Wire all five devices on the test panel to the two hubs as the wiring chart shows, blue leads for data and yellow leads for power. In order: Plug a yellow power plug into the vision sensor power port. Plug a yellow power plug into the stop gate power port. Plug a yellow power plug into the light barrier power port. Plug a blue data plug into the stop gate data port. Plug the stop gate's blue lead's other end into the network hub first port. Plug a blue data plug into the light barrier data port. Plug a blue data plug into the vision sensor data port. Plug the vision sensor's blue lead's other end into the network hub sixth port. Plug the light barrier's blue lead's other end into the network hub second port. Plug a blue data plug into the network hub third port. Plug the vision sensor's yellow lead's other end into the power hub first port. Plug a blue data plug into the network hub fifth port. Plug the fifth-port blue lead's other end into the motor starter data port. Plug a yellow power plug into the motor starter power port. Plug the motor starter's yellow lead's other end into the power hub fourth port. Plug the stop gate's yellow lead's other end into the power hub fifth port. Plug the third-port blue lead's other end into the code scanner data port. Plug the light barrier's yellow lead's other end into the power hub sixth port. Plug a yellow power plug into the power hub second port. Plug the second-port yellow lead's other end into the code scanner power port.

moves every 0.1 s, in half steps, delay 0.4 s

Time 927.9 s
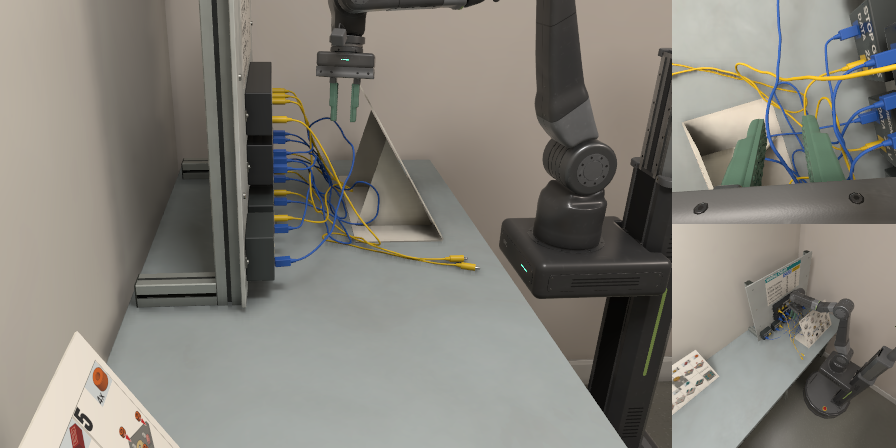C523 R503586569500598478400500500027e594506585

R572550463493434496500
R572552471493434496500
R573556478493434493500
R576558484495434491500
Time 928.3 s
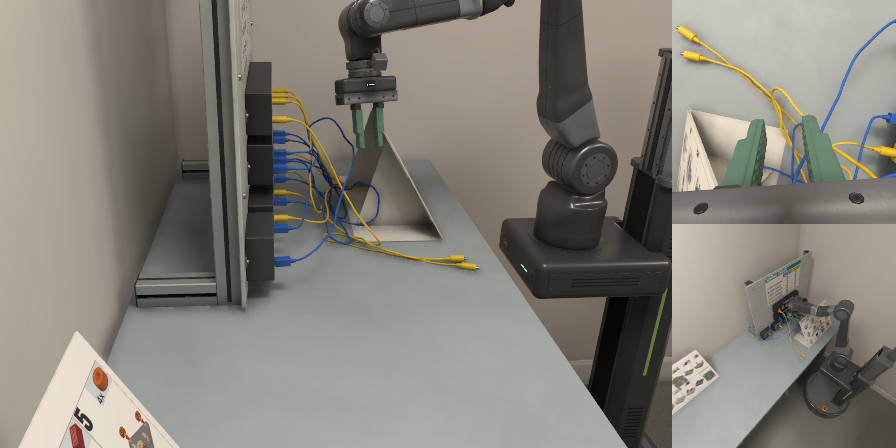C523 R517595557513596476412500452027e596506582

R577560491495436491500
R577562497495438491500
R575568501496440490500
R572572504498444489500
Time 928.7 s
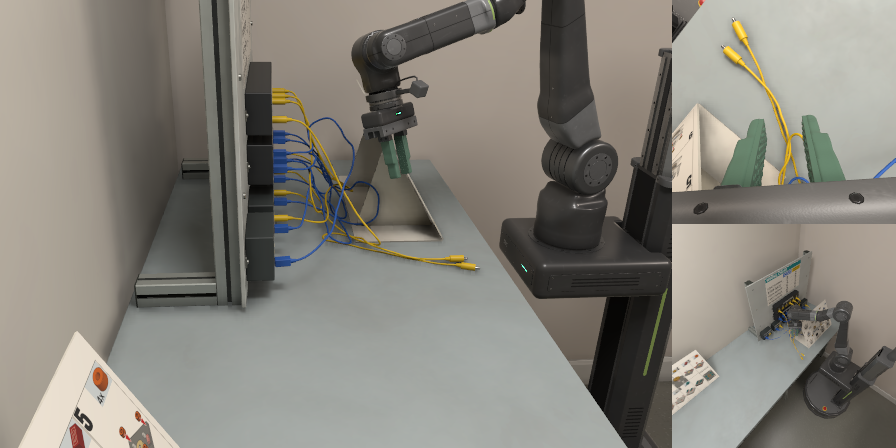C523 R532608552528594482446500416027e595506579

R566582506499452490500
R555588506500464494500
R537578504500480497500
R520560503
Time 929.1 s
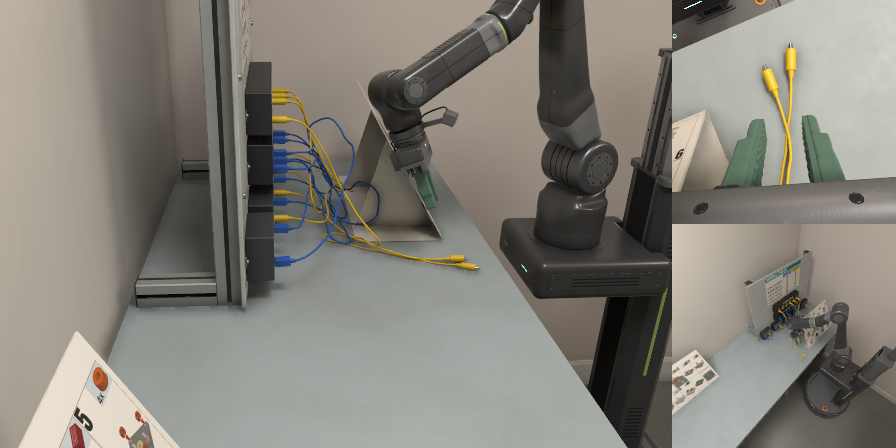C523 R548623552541591495488500401027e592508573

R508534503
hold
hold
hold
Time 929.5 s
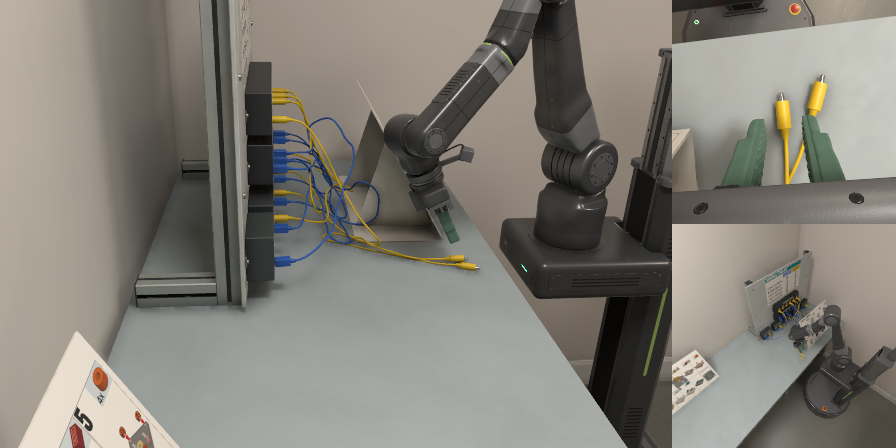C523 R556638552544590503506500400027e587512567

hold
hold
hold
R500500503
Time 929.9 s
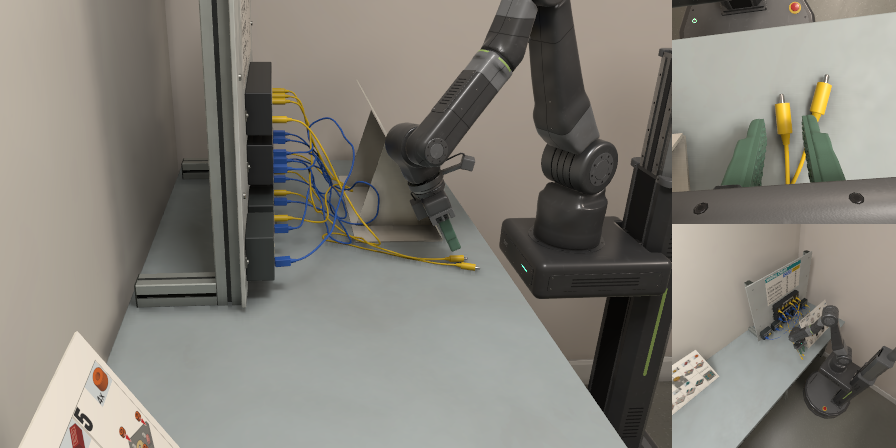C523 R557641553544590502505500400027e585513565

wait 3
R508516500500498500500
R514534500
R513538502500498500500
R510530502
R507516502
